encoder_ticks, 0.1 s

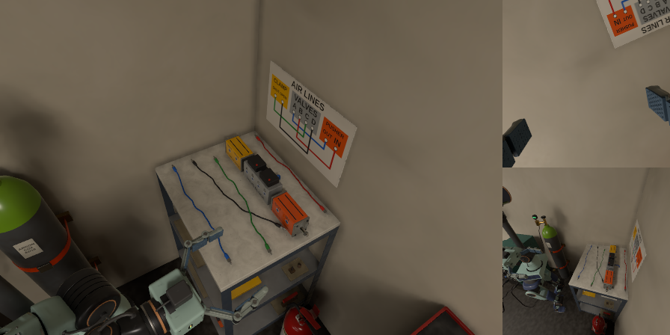R joints 4 -69 -52 144 -161 -17 -59, 254 -285 1346, 96 -27 -7, 28 95 14, 138. Torso joints 401. Base. Camera -4 -472 1947, 57 39 -72, 58 -82 2
2088,1265,1456,3685,221,1857,1380,138,401,0,0,2048

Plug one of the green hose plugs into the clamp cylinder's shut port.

2087,1266,1455,3684,221,1858,1380,138,401,21,32,1988
